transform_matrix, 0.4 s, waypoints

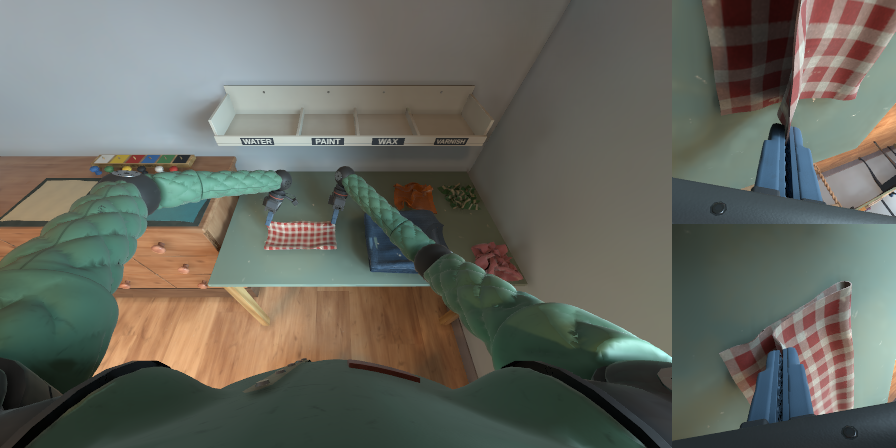R 781 13 812, -49 24 -84, -86 -1 50, 1. L 769 310 814, -47 37 -80, -86 -1 50, 2. Base. Head 0 52. Camera 142 3 1620, 61 0 -79, 0 -100 0
right matrix: -0.117 -0.863 -0.491 0.781 -0.971 -0.005 0.240 0.013 -0.210 0.505 -0.837 0.812; gripper: 0.001
left matrix: -0.184 -0.863 -0.470 0.769 -0.928 -0.006 0.373 0.310 -0.325 0.505 -0.800 0.814; gripper: 0.002
base: 0.000 0.000 0.000
head: 0.000 0.906

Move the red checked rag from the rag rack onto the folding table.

right matrix: -0.130 -0.829 -0.544 0.801 -0.971 -0.004 0.238 0.016 -0.200 0.559 -0.805 0.796
left matrix: -0.201 -0.833 -0.515 0.784 -0.927 -0.007 0.374 0.314 -0.316 0.553 -0.771 0.797; gripper: 0.000
